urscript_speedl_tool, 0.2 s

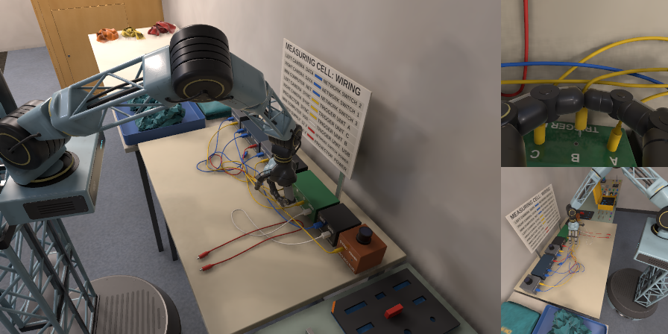R 109 867 917, -2 100 -1, -50 0 87, 0, tips 0 -12 158, 30 100 174, 0 8 160, -30 95 176. Base. Camera 909, 1 62 79, 100 -1 0

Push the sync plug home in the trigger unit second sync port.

speedl(in_tool([0.009, 0.006, -0.024, 0.00, 0.00, 0.00]), a=5)
rq_move(255)
set_thumb([0.000, -0.009, 0.009])
set_index([0.000, -0.007, 0.005])
set_middle([0.000, 0.011, 0.012])
set_ring([0.000, 0.000, 0.000])
set_base([0.000, 0.000, 0.00])
